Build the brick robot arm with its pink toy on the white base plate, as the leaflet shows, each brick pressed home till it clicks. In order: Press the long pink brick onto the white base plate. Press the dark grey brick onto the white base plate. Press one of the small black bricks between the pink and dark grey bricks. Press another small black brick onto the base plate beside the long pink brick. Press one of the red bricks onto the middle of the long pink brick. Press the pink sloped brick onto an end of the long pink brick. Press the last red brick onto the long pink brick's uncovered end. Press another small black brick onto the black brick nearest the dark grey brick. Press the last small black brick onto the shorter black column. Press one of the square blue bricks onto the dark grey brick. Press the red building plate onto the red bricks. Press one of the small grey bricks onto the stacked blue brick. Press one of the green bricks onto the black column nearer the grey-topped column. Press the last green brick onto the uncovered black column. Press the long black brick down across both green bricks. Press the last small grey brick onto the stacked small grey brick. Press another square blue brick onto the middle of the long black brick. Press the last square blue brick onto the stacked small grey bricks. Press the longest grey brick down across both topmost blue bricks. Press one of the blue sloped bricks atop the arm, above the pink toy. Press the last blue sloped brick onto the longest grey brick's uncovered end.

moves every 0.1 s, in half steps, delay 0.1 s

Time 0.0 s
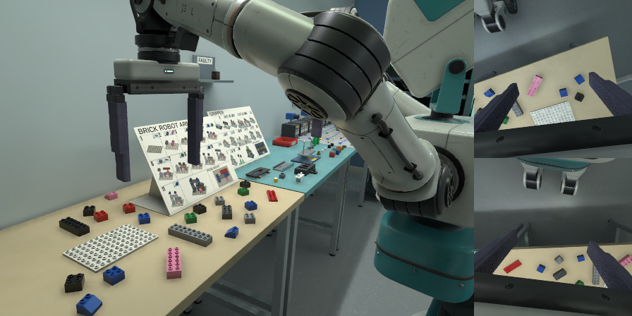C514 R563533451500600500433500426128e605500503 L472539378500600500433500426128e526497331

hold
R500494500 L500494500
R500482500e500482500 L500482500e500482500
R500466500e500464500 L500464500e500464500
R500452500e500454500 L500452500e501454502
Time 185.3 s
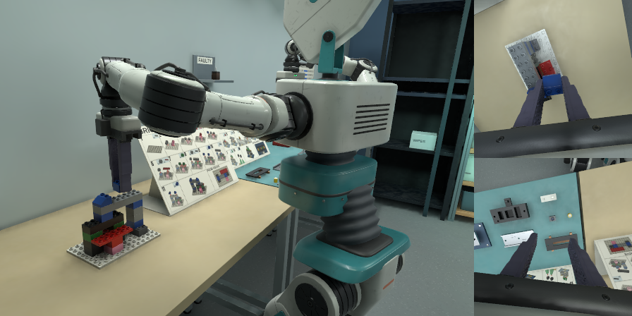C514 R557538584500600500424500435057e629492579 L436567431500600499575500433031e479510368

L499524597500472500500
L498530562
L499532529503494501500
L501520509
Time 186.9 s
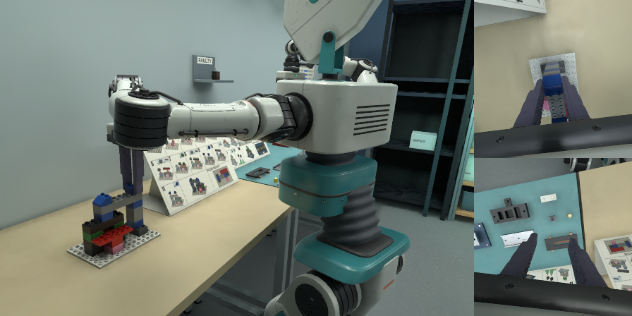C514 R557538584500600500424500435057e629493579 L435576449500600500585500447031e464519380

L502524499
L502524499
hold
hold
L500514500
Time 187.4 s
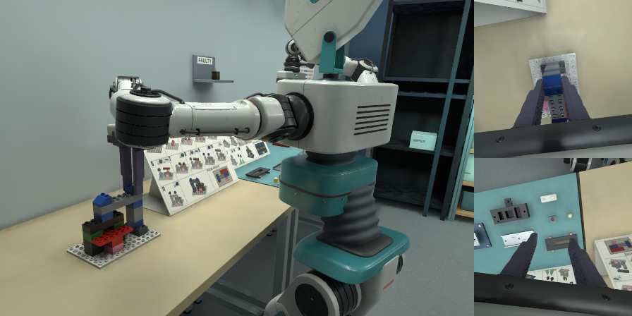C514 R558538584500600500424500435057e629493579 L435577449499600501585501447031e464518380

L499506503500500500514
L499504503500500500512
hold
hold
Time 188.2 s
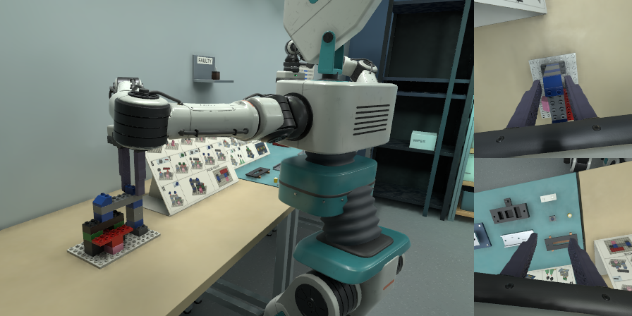C514 R557538584500600500424500435057e629493579 L435578450499600500585501447043e464519380

L500472500500500500513
L500454500
L500442500
L501430494
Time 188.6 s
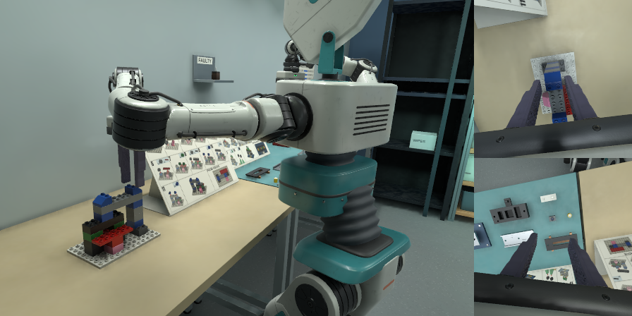C514 R557538584500600500424500435057e629493579 L435568450499600501585501447044e463519381

L504426488
L504444483
L504468483
L504480483
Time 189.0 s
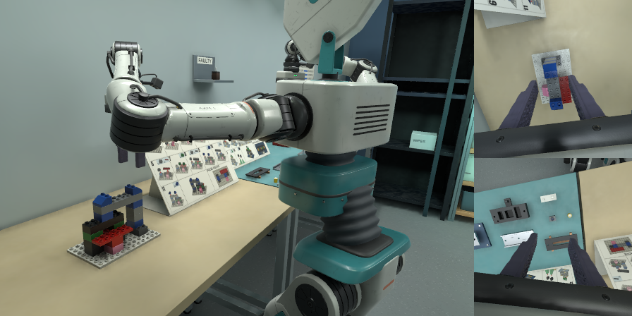C514 R557538584500600500424500435057e629493579 L436557447499600501585501447056e462520383

L505480485
L505480485
Re498500501 L504480483e512482488
L506474468e533448470
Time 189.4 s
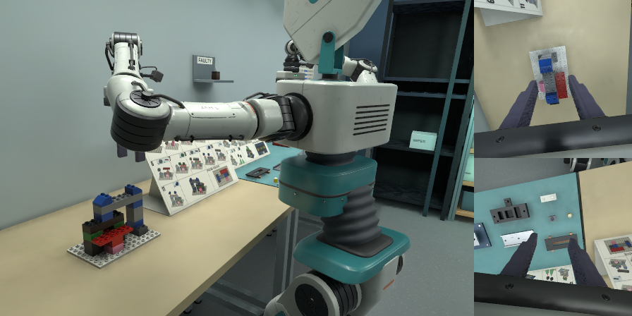C514 R557538584500600500424500435057e629493579 L437552444499600501585501447056e463519381

L514466447e566414447
L518464437e581412445
L518476442e579432456
L511490460e554460474
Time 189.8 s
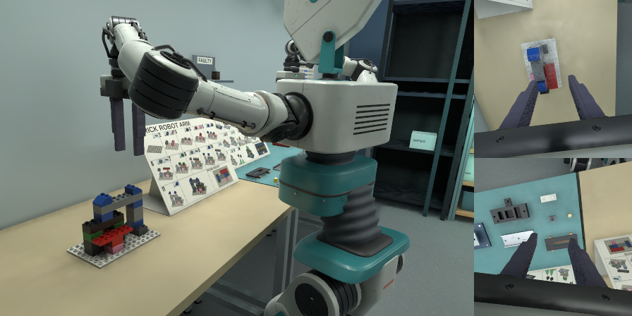C514 R557538584500600500424500435057e629493579 L440545432499600500585501447056e475504372

L504496483
hold
hold
hold
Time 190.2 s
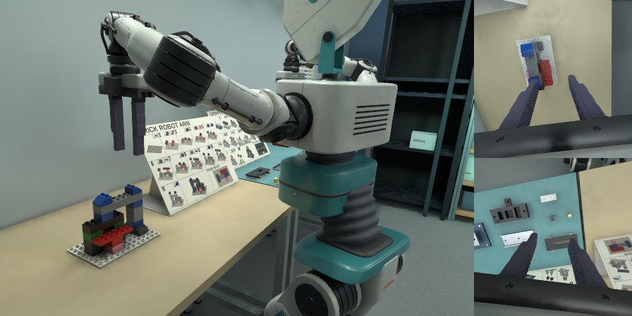C514 R557538584500600500424500435057e629493579 L441545429499600501585501447056e482499369

hold
hold
hold
hold
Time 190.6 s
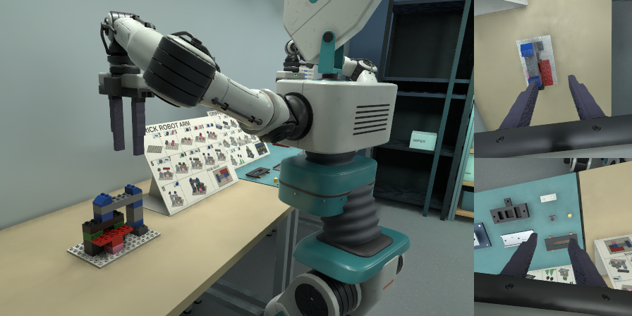C514 R557538584500600500424500435057e629493579 L441545429499600500585501447056e482499369

hold
hold
hold
hold
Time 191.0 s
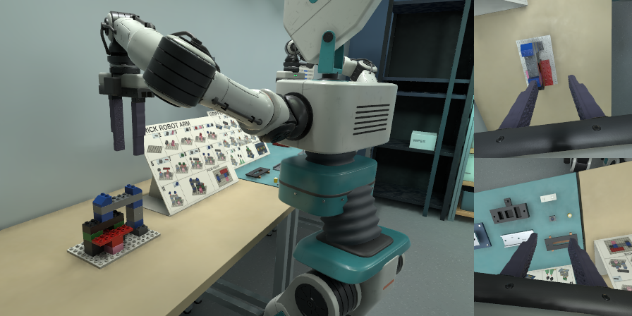C514 R557538584500600500424500435057e629493579 L441545429499600500585501447056e482499369

done
